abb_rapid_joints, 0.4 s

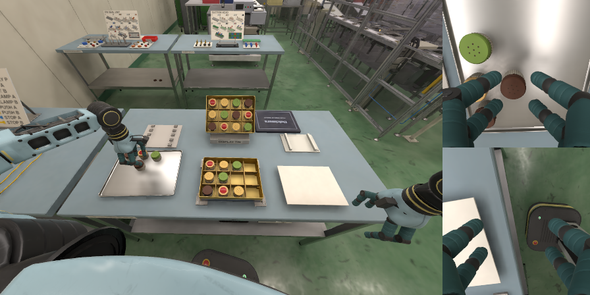R joints 95 94 -100 129 87 -86 -150, 346 -361 973, 0 0 -100, -100 -8 0, 70, tips 19 -43 131, 19 43 131, -19 43 131, -19 -43 131. L joints 102 92 -114 108 87 -79 31, 383 447 930, -1 -1 -100, -97 -24 1, 30, tips 18 23 131, 19 -23 131, -19 -24 131, -19 23 131. Torso joints 731. Base. Head 15 50. Camera 126 20 1427, 62 16 -77, 26 -97 0
T_ROB_R: MoveAbsJ [95.2,94.0,-100.3,128.5,86.6,-86.1,-150.1], vmax, fine, tool0;
T_ROB_R: g_MoveTo 69.7;
T_ROB_R: Set_thumb [18.6,-43.2,131.2];
T_ROB_R: Set_index [18.6,42.7,131.1];
T_ROB_R: Set_middle [-18.6,42.7,131.1];
T_ROB_R: Set_ring [-18.6,-42.6,131.1];
T_ROB_L: MoveAbsJ [102.4,91.6,-114.2,108.3,86.7,-79.0,30.9], vmax, fine, tool0;
T_ROB_L: g_MoveTo 30.2;
T_ROB_L: Set_thumb [18.2,23.0,131.1];
T_ROB_L: Set_index [18.6,-23.4,130.8];
T_ROB_L: Set_middle [-18.6,-23.8,131.4];
T_ROB_L: Set_ring [-18.6,22.7,130.7];
Set_torso [731.4];
Set_base [0.0,0.0,0.0];
Set_head [14.9,49.9];

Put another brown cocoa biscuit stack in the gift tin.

T_ROB_R: MoveAbsJ [95.2,94.0,-100.3,128.6,86.5,-86.1,-150.1], vmax, fine, tool0;
T_ROB_R: g_MoveTo 69.3;
T_ROB_R: Set_thumb [18.6,-43.1,130.4];
T_ROB_R: Set_index [18.6,42.6,130.6];
T_ROB_R: Set_middle [-18.6,42.6,130.6];
T_ROB_R: Set_ring [-18.6,-42.6,130.6];
T_ROB_L: MoveAbsJ [101.3,92.3,-114.2,105.4,86.1,-77.7,27.4], vmax, fine, tool0;
T_ROB_L: Set_thumb [18.2,23.0,131.2];
T_ROB_L: Set_index [18.6,-23.0,131.6];
T_ROB_L: Set_middle [-18.6,-23.2,130.9];
T_ROB_L: Set_ring [-18.6,23.1,130.8];
Set_base [0.2,0.0,0.0];
